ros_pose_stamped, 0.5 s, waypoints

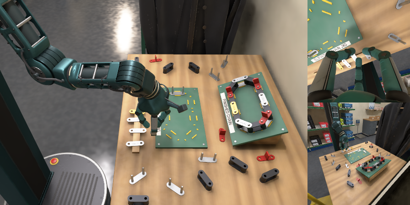R 514 -70 84, -1 -4 -100, -78 -62 3, 22, tips 0 -19 153, 17 10 152, -17 10 152. Base. Camera 561 -631 752, -6 71 -70, 100 8 1
pose: {position: {x: 0.5140, y: -0.0695, z: 0.0844}, orientation: {x: 0.901, y: -0.434, z: 0.004, w: 0.019}}
gripper: {position: 0.0223}
thumb: {thumb_x: 0.0000, thumb_y: -0.0192, thumb_z: 0.1525}
index: {index_x: 0.0169, index_y: 0.0097, index_z: 0.1525}
middle: {middle_x: -0.0171, middle_y: 0.0099, middle_z: 0.1523}
base: {forward: 0.0000, left: 0.0000, turn_left: 0.000}

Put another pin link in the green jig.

pose: {position: {x: 0.4997, y: -0.1854, z: 0.0732}, orientation: {x: 0.788, y: -0.616, z: 0.001, w: 0.004}}
gripper: {position: 0.0215}
thumb: {thumb_x: 0.0000, thumb_y: -0.0185, thumb_z: 0.1524}
index: {index_x: 0.0169, index_y: 0.0093, index_z: 0.1524}
middle: {middle_x: -0.0173, middle_y: 0.0098, middle_z: 0.1522}
